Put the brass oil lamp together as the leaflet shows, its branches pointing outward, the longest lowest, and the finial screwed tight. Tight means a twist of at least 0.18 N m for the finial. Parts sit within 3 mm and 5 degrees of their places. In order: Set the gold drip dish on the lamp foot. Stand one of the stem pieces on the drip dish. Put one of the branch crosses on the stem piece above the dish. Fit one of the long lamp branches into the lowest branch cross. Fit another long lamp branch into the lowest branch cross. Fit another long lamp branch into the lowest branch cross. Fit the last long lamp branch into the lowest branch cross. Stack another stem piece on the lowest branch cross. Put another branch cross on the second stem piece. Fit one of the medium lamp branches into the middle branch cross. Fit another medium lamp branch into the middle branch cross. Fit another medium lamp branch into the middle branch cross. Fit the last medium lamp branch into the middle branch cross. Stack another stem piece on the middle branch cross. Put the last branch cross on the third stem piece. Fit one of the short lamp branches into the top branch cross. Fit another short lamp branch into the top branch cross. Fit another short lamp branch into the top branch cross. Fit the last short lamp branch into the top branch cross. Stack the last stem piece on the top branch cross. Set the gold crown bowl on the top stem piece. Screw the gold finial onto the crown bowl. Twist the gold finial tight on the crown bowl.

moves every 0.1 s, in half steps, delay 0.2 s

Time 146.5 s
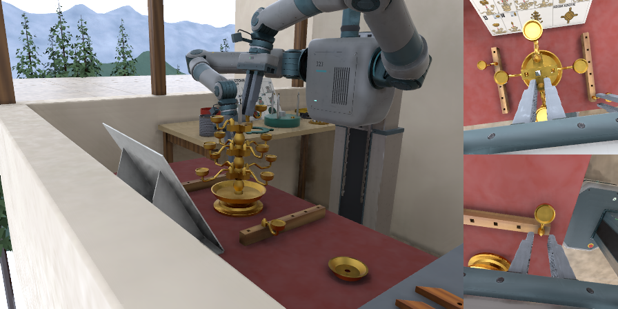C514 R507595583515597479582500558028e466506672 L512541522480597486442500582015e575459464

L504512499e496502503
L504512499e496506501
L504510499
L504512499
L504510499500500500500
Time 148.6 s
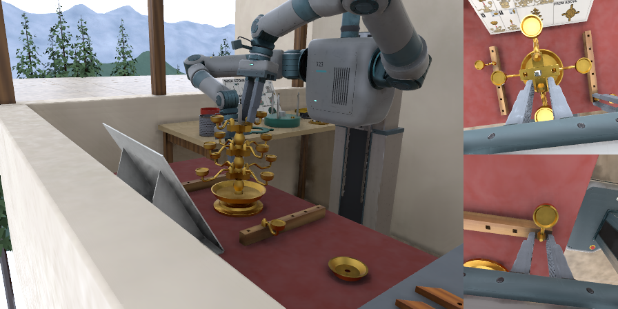C514 R509603580516596479582500558015e465512668 L513545522480597486442500582028e574460464

L529456467500522500500
L534486442500534500500
R502496500 L533516426500540500500
R502484500 L532538416500544500500
R502466500 L531544414500544500500e580560429
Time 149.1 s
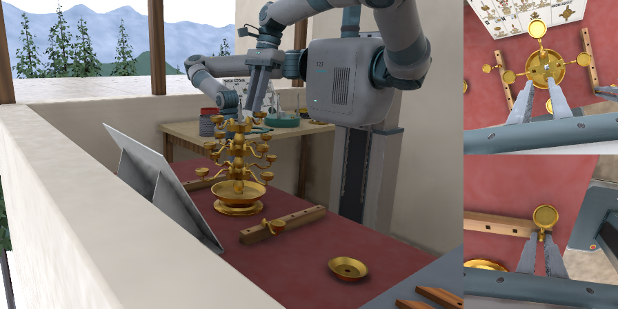C514 R509603580516596478582500558015e465512668 L517537517478597488452500588028e583458458

R502444500 L532546416500544500500
R503430495500500502500 L532544418500544502500
R501410480e495444481 L530546419498544502500
R498398462e490430463 L528546421498544500500
R495396440 L527548423500544500500
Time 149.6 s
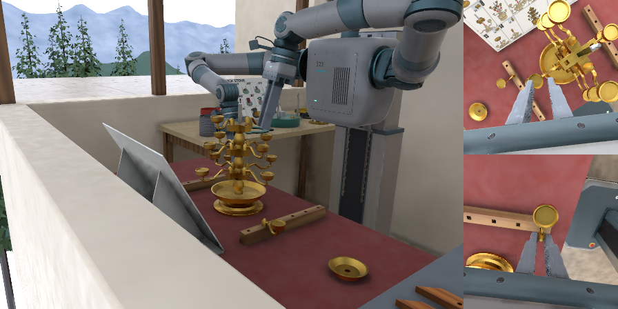C514 R509595580515596478582500558015e465507670 L524546499475597497485499599028e601472442

R493402424502500500500 L523548426500546500500
R493408414 L521550428500546502500
R492410410 L520550434498546502500
R492412408e497440411 L517552439500544502500e541542488
R492412410 L514554445500544500500
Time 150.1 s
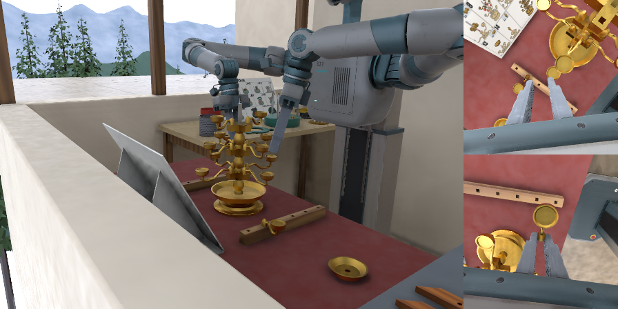C514 R507573567515597479582500558015e463493657 L529558481476597506521499598028e619485434

R490410410500500502500 L509558452500544500500
R490412410 L502562459498544502500
R490412408 L490568477498544502500
R492414408 L479574493498546502500
R492420410e518456418 L471580506500544500500
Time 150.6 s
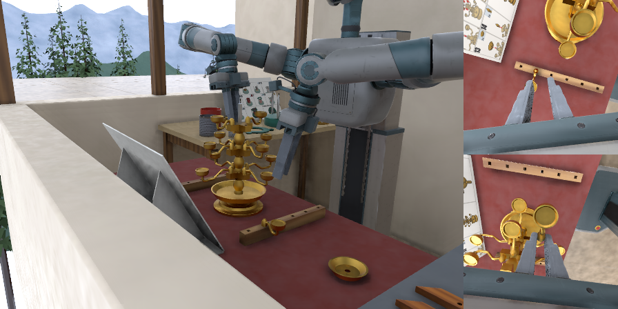C514 R505551544515597480582500558015e464478634 L531573468479597515556499583028e625497432

R495432416 L468582513500542500500
R502468433 L472576512500532500500e447540508
R509502454 L481564511498522502500e461530508
R509516476 L491540507498512502500
R505510493
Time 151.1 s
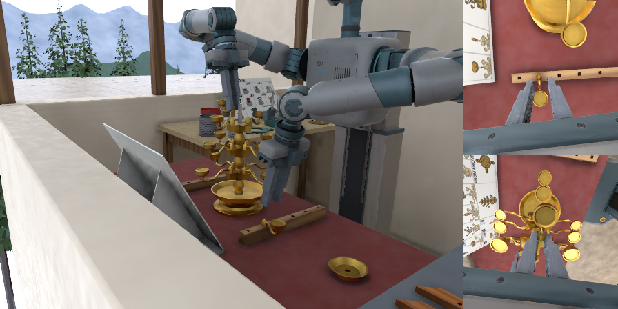C514 R504538525515597480582500558015e467471618 L525591468485597521579499561028e615506433

hold
hold
hold
hold
hold
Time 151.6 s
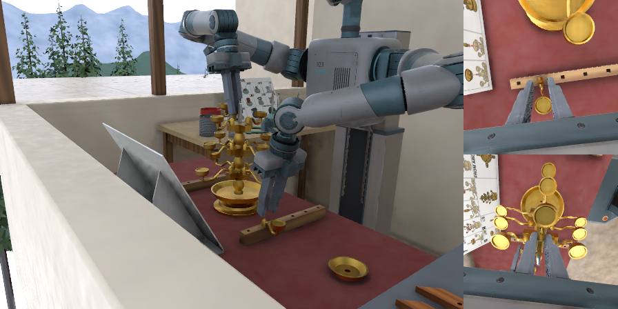C514 R505540523514597480582500558015e467472617 L524595469485596521581500558028e614507433

L498498502
R501496504 L499496504
hold
hold
R501498504 L500498502
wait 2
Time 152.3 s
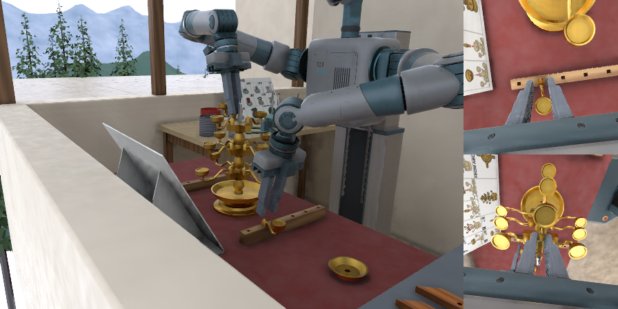C514 R504540523514597480582500558015e467472617 L524595469485596521581500558028e613507433

hold
R501502504502498500500
R501506504
R501510504
R501510504
R503512504
R503512504
R502512502
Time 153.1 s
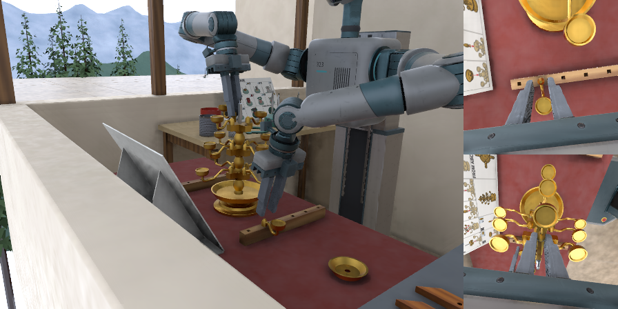C514 R504542523515597481581499558015e467473617 L524595469485596521581500558028e613507433

R500512502
R501512504
R501510504
hold
hold
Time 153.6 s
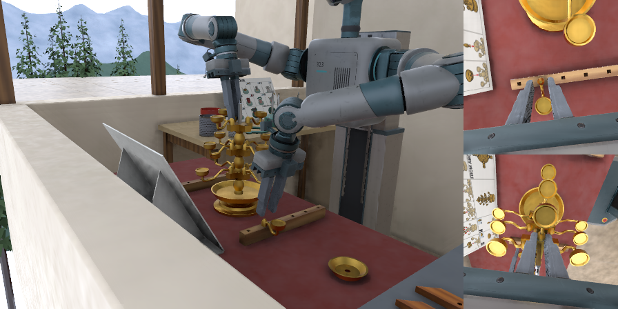C514 R504545523515597481581499558015e466475617 L524595469485596521581500558028e613507433

R502502502500500502514 L497520507
R500502502500500502513 L494540511
L492548513
L494538511
R503496504 L497522509
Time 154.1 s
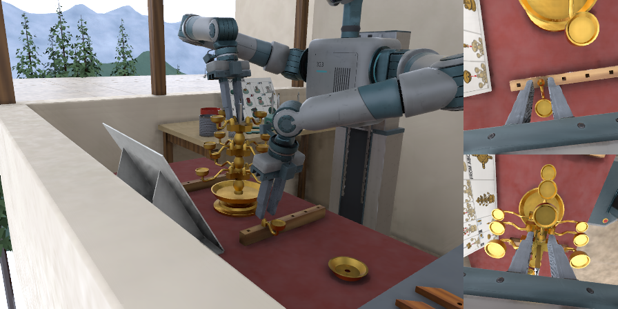C514 R504546523514597481581500558028e466475616 L523599470485596522581500558028e611510434

R503492504 L499508506498500500472
R499476506
R492456513
R476436526498500498500
R458430541495502495518e495486563
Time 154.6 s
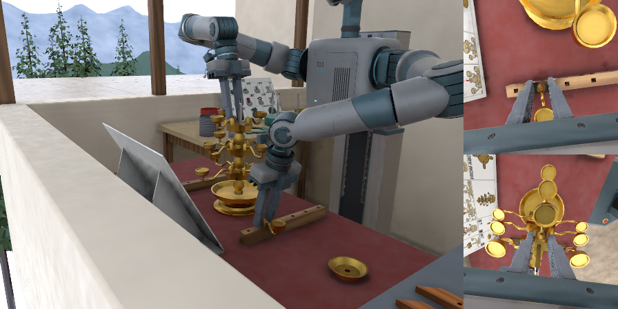C514 R504543524514597481581500558028e467473617 L522603471485597521581500558028e610511434

R431446555491506493500e489502591
R413472566489508492500e486524607 L500496502
R404500573487508492500e485548612 L500484502
R402516574487508492500e488556609 L500468502
R404526571487508492500e494560604 L500448502
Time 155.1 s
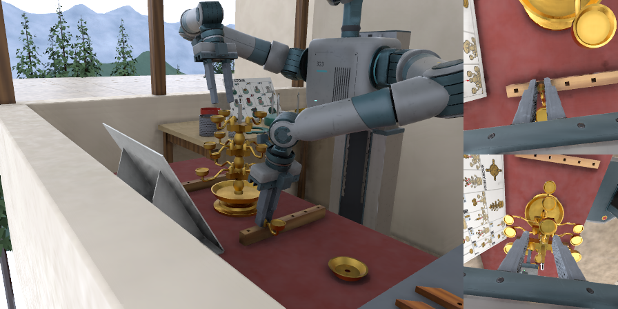C514 R491532534517595474583500556046e464475638 L522603471485597521581500558015e610511434

R407534569487508492500e500556595 L498434502
R407542567487508494500 L493416507
R409548566487508494500 L482400517
R411552564487508494500 L470394527e465446511
R413556564487508494500 L459396537500502498500
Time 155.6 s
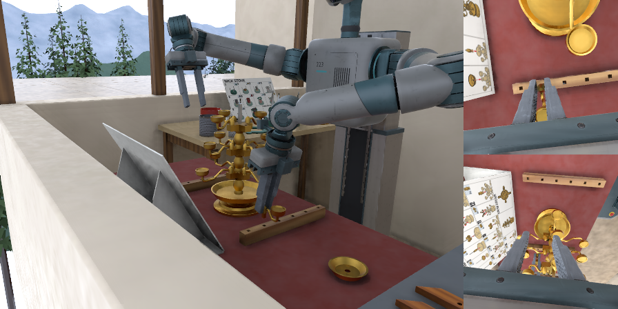C514 R468540549521590463586500550046e464488661 L521590472485597521581500559015e611504434

R414560562487506494500 L454398545
R416564561489506494500 L456400555
R418568559489508496500 L465402562
R420568559489508496500 L474404567
R420570559487508496500 L487406573e458442529
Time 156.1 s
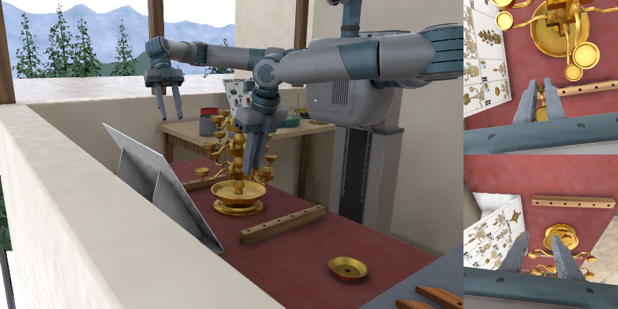C514 R448554563525585453589500546046e467500674 L511566481486597521582500558015e600491438

R420570557487508496500e507536517 L498408579500500498500
R420572557487508496500 L509412584
R420570557490508498500 L517418584
R422570556490506498500 L519426584500500500500
R421568554488506498500 L516442580
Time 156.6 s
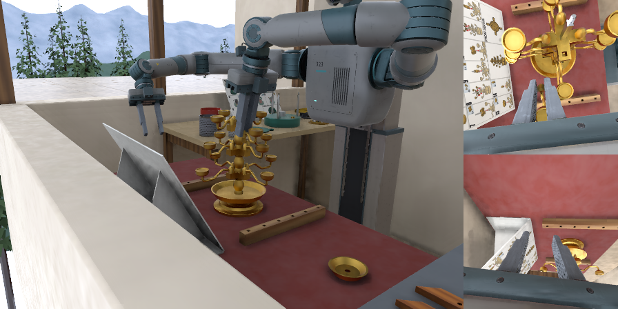C514 R431569575525579444591500541046e469507678 L509548497486597520581500558015e594480443

R423570554487508496500 L510476565
R427570552489508496500 L501506546
R445564539491506497500 L497518523
R465554524 L499510508
R484532513
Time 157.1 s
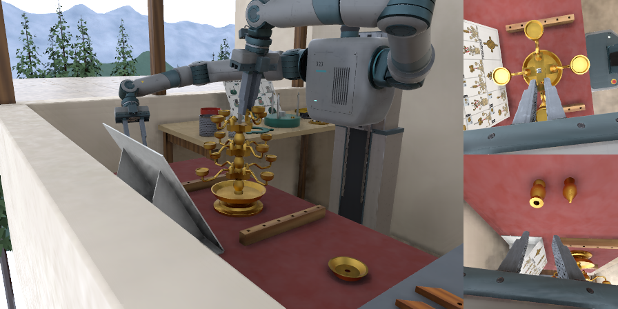C514 R412585588525572436593500537046e468518674 L511538514486597519581500558015e588472448

R497512505500502502500
hold
hold
R502498500
hold
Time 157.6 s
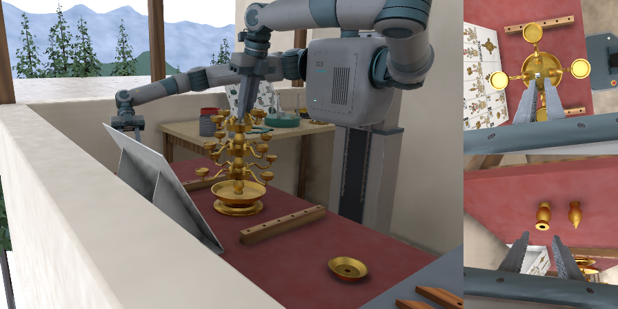C514 R408593591524571434594501535046e467523670 L511540515486597520581500558015e587473449

hold
R504494497 L504498499
R506494497 L506500497
hold
hold
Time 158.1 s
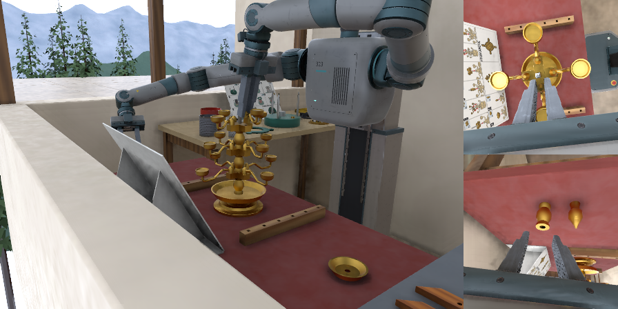C514 R407593591524571434594500535046e467523670 L510540515486597520582500558015e587473449

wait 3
L504500497
L504504497500498502500
L504508497
L504510499
L504512499
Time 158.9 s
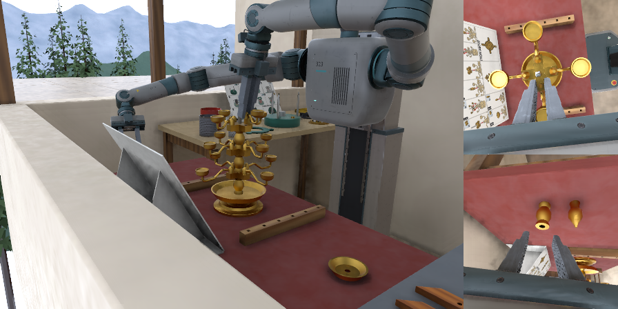C514 R408593591524571434594500535046e467523670 L511541514486597520581500558015e588474448

L504512499
L504512499
L504512499
L502512500
L502508500
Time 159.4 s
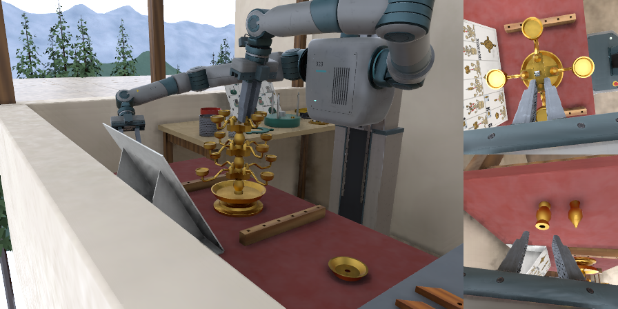C514 R408593591524571434594500535046e467523670 L511544514485597520581500559015e588476447

L504504499
hold
hold
L502498500
hold
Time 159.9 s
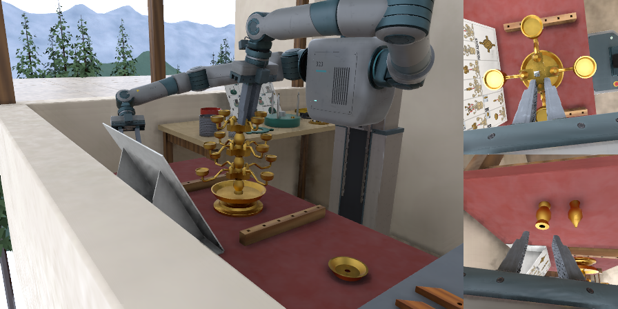C514 R408592591524571434594501535046e467523670 L511545514485597520581501559015e588476447

hold
hold
R502514498 L504498499500500500514
R502534498 L504498499500500500513
R504550497
R502550498500500500500
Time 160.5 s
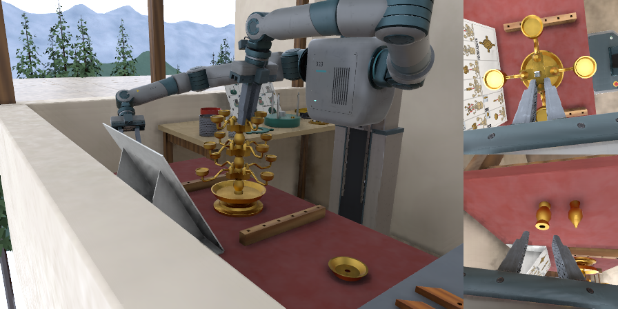C514 R408594591524571434594501535046e467525669 L511545514485597520581500559029e587476447

R504542499
R504530499 L504496499
R502516502500500500500 L507478495
R502504500500500500460 L512458488
R504498499500500500460 L527450466502500502500
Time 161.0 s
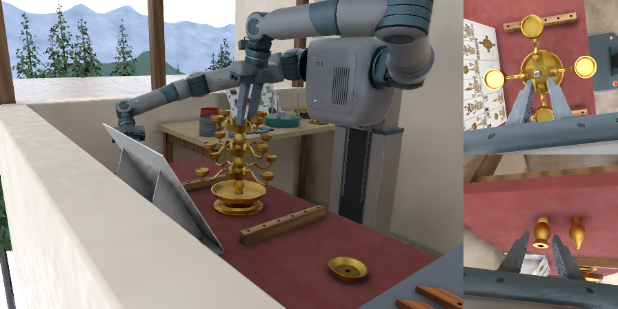C514 R408604590525571434594500535046e467530665 L511545514485597520581500559028e588476447

R504496499500500500465 L542460441503500504540
L554492419505500503540
L561526408507500505540e598542451
L564550403507500505536e604554452
R504494499 L564558403507500505500e603560458
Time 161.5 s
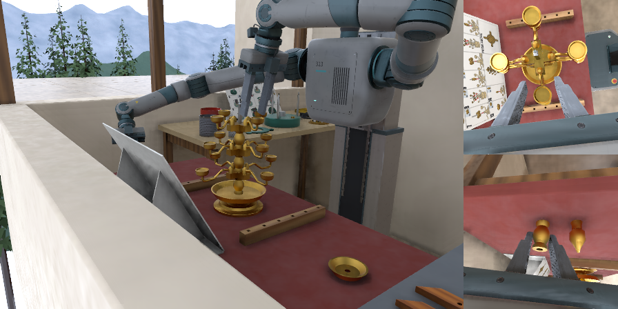C514 R408605590525570434594500535032e467530665 L517537505484596521581501559068e599476442

R504474499 L564560405507502503500e602562464
R504450499 L563562406507502503500e599558473
R509418495 L563562406507500505500
R522396487 L563564408507500505500
R540386472 L563566408507500505500
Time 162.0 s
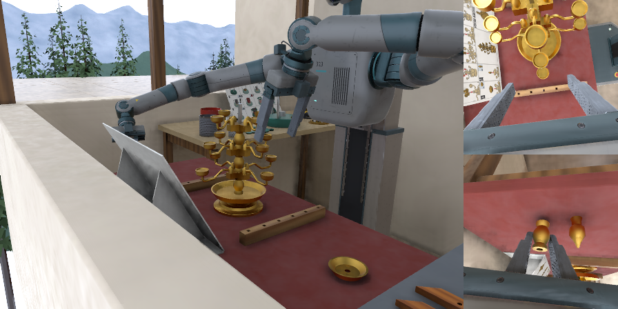C514 R408600590525571434594500535032e467526668 L532552481480594528582500558104e628491432

R557390461500498500500e506444540 L561570408507500503500
R573402448 L559572410505500503500
R582412441498496500500 L557574412505500505500
R588420438498496498500 L558578414505500505500
R589420436498496498500 L558580414505498503500e549530505
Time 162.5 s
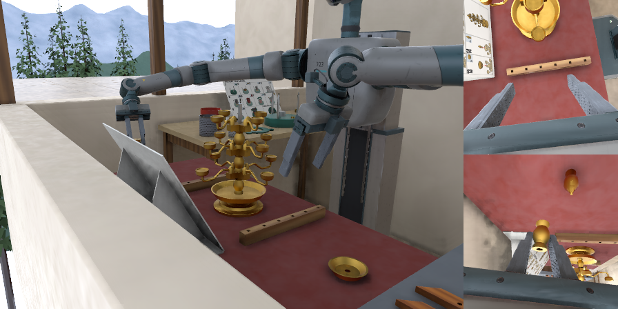C514 R419577582525571434594500535032e469514679 L546568460477592533582500558104e648502431

R589422436 L556580417505498503500
R589422436500496500500 L554580417505500503500
R589422436 L552582419505500505500
R589422436e494470485 L549580424505500505500
R589422436498496498500e491466479 L540572441
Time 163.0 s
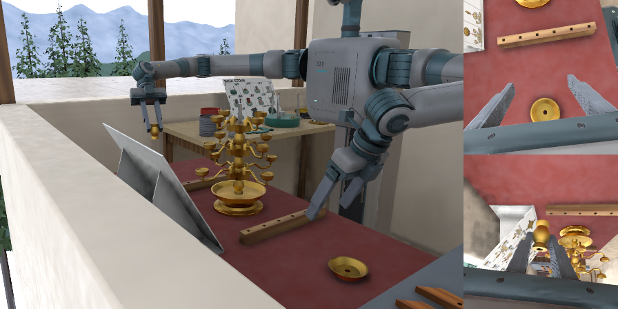C514 R438559568526571435593500538032e470508681 L558586441474589538582500558104e658510433

R590422438 L527560462
R588422438498496498500 L513538482500500500500
R588422438
R588422438500496500500 L502502500
R590422438
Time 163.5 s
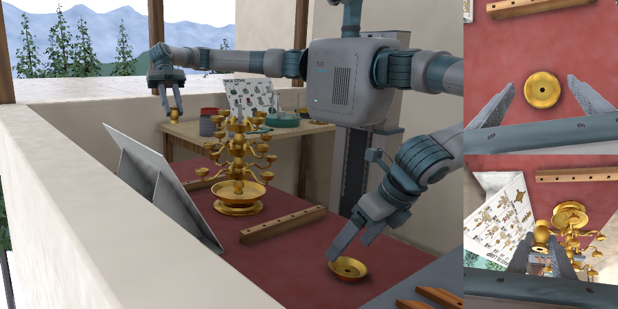C514 R457544554528571435592500539032e469502678 L565600430472587540582500558104e659514433

R590422438500496500500e486450448
R588424438
R588424438
R589426436498498498500
R593432433498496498500
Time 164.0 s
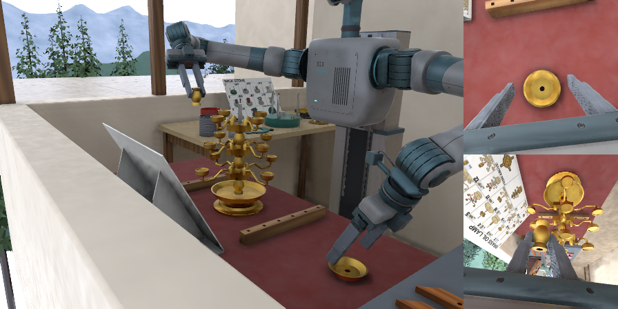C514 R476527540529571436591500541032e466491667 L565600430472587540582500558104e659514433

R597444433e494450422
R599466430e498450417
R595488433
R577514448
R551530466
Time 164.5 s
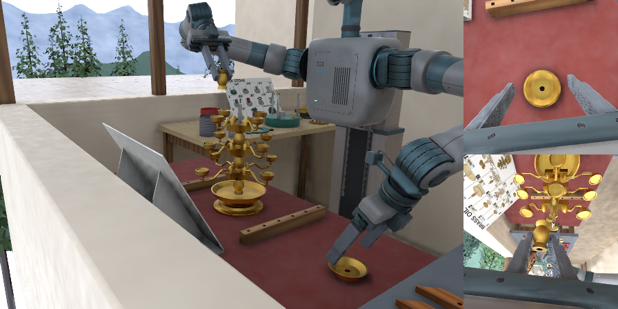C514 R500514522531571436590500543032e464477646 L565600430472587540582500558104e659514433

R526526486
hold
R503500504
hold
hold
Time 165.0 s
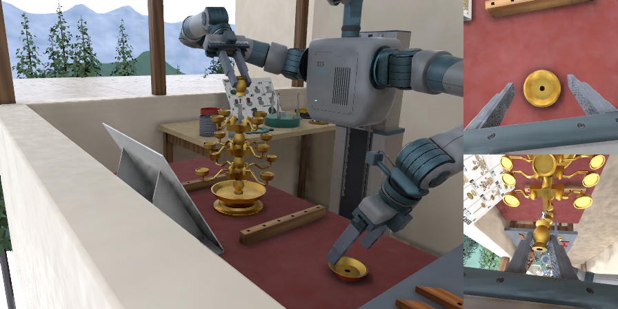C514 R509518516531571436590500543032e464477641 L565600430472587540582500558104e659514433

hold
hold
R499498506 L501496504
R499500506 L499494506
R499500506
L499496504
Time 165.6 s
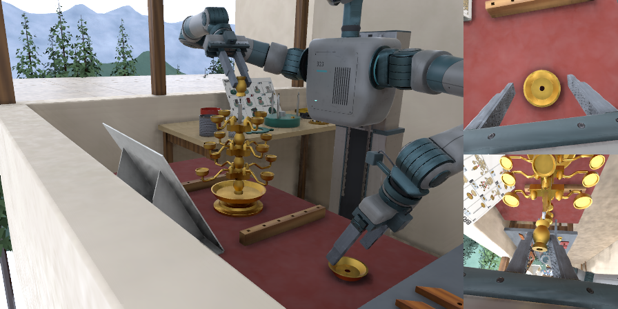C514 R509518516531571436590500543032e464477641 L565600430472587540582500558104e659514433

hold
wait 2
R501498504
R501500506498500502500
R501506506
R501508506
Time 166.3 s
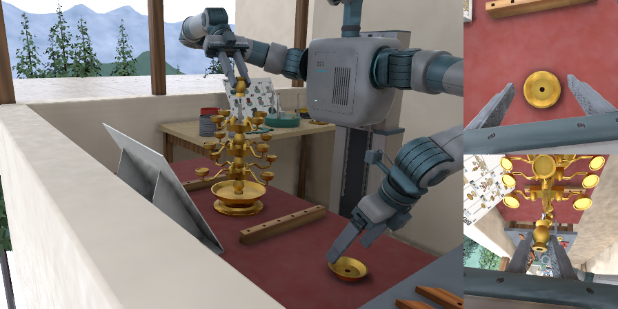C514 R508519516531571436590500543032e464478641 L565600430472587540582500558104e659514433

R501510504
R501510504
R503508504
hold
hold
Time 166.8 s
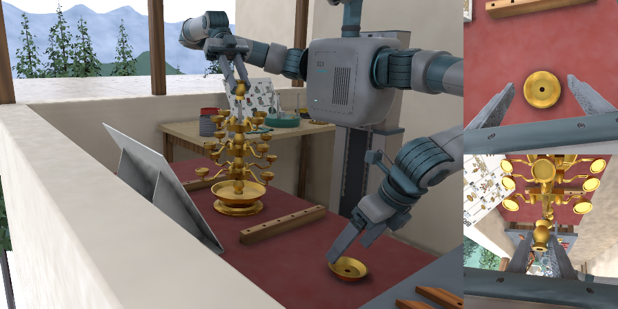C514 R509521517530571436590501543032e463479641 L565600430472587540582500558104e659514433

hold
R500512502 L500514502
R498528502 L498530502500498500500
R500548502 L498540502
R501556504e494526499 L498540502
R501556504e495526495 L500534502
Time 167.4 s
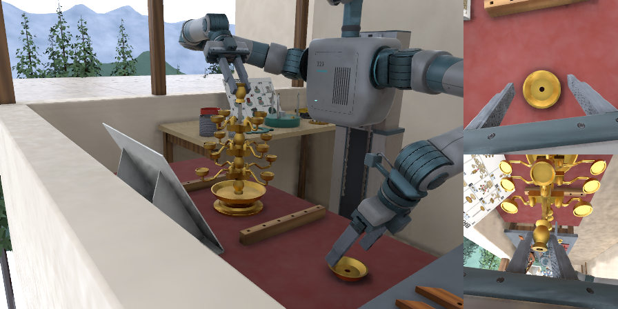C514 R509525517530571436590501543032e463481641 L565604431472587540581500558104e658516433

R501552504e495526495 L500524502
R500542502e495524495 L500514502
R500532502e497518492 L500504502
R500518502e499510492
hold
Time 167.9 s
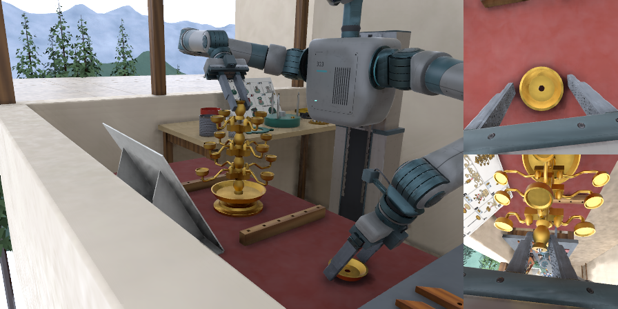C514 R509536517530570436590501543032e462486641 L564610431472587540581500558104e657518433

hold
R500498502500500500520 L500496502498500500460
L500496502498500500460
L500498502500500500460
L500498502500500500490
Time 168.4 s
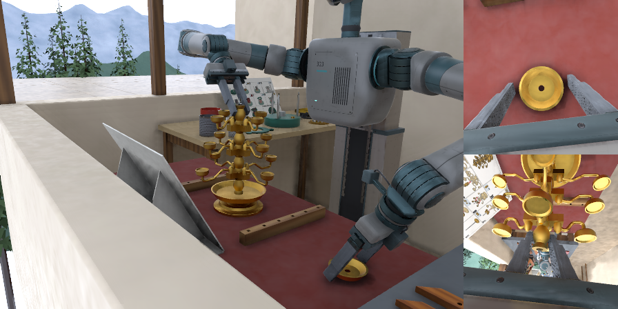C514 R508538517530571436590501543046e462486641 L565610431472588539581500558083e657518433

L500498502500500500490
L500498502500500500490
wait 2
R501496506 L500494502
R494482517 L500476502
R485468533 L501450504
R470458557502494502500 L496418511e514466500
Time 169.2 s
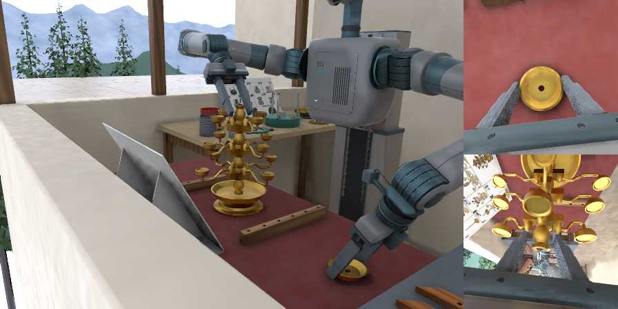C514 R508538517530571436590501543052e462487641 L565610430472587540581500558083e657518433

R459460575507484503496 L491396522
R447482579511474504500 L479386538500498500500
R442506573513466506500 L467388551500496500500
R440524568515460508500e498520512 L457398565
R440532568514458510500 L451406576502496500500
